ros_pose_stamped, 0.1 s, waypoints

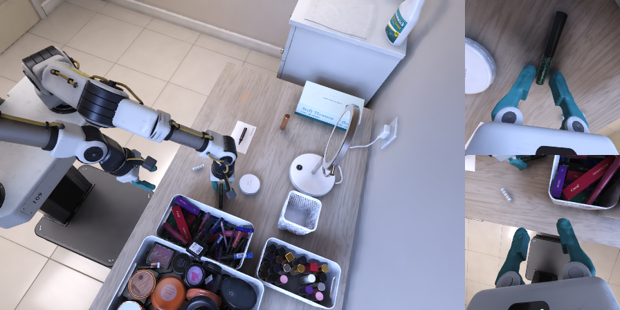R 411 40 944, 45 19 -87, 40 -92 0, 38. L 576 155 780, 5 -13 -99, -93 -38 1, 19. Camera 675 -181 1640, -11 47 -88, 93 36 7
right_pose: {position: {x: 0.4114, y: 0.0403, z: 0.9436}, orientation: {x: -0.948, y: -0.198, z: -0.246, w: 0.051}}
right_gripper: {position: 0.0380}
left_pose: {position: {x: 0.5756, y: 0.1548, z: 0.7801}, orientation: {x: 0.828, y: -0.557, z: 0.055, w: 0.040}}
left_gripper: {position: 0.0191}

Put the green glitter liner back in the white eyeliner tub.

right_pose: {position: {x: 0.4111, y: 0.0401, z: 0.9436}, orientation: {x: -0.948, y: -0.198, z: -0.246, w: 0.051}}
left_pose: {position: {x: 0.5759, y: 0.1546, z: 0.7775}, orientation: {x: 0.827, y: -0.557, z: 0.058, w: 0.040}}
